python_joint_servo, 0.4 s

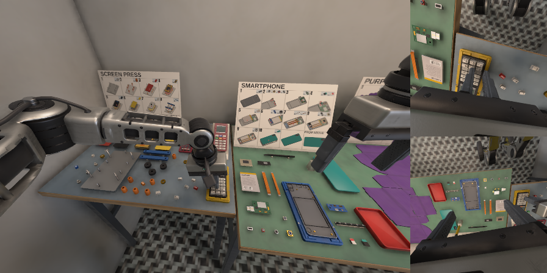R joints 104 73 -70 129 -64 112 -118, 289 -277 250, 0 0 -100, 0 100 0, 110. L joints 91 15 -102 98 92 -68 74, 392 -35 43, -2 -17 -98, 14 97 -18, 19. Torso joints 404. Base. Camera 127 -3 441, 80 -3 -60, -3 -100 0
right.servo_j([1.815, 1.272, -1.219, 2.253, -1.118, 1.963, -2.056])
right.gripper.move(0.110)
left.servo_j([1.588, 0.256, -1.786, 1.709, 1.601, -1.188, 1.300])
left.gripper.move(0.019)
torso.move(0.404)
base.move(0.000, 0.000, 0.000)

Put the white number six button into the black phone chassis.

right.servo_j([1.819, 1.270, -1.218, 2.251, -1.115, 1.967, -2.055])
left.servo_j([1.691, 0.419, -1.863, 1.955, 1.477, -1.195, 1.386])
torso.move(0.403)
